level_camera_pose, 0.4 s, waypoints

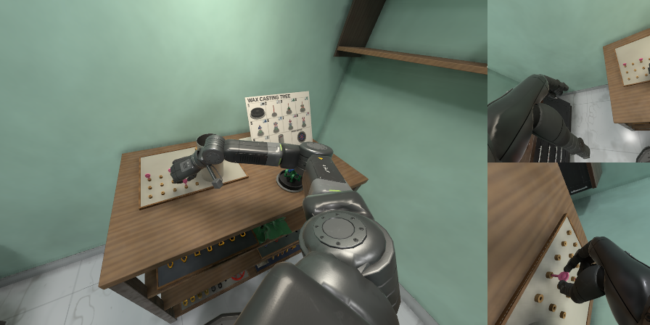R -201 474 444, -21 87 45, -90 0 -43, 6, tips 15 31 124, 16 61 125, 6 44 70, -10 40 61, -21 40 55. L -281 20 90, 0 100 -1, 75 0 -66, 96, tips 15 12 123, 21 -106 124, 4 -106 125, -13 -107 122, -28 -104 102. Head -49 37. Camera 530, 4 64 77, 100 -6 0
R450619361479587545410500457006t500500500i500500500m500500500r500500500l500500500 L430505272500600499575500434096t500500500i500500500m500500500r500500500l500500500 E500500

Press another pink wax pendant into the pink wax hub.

R450614361479587545410500457000t501511497i501491497m500500496r500501496l500501497
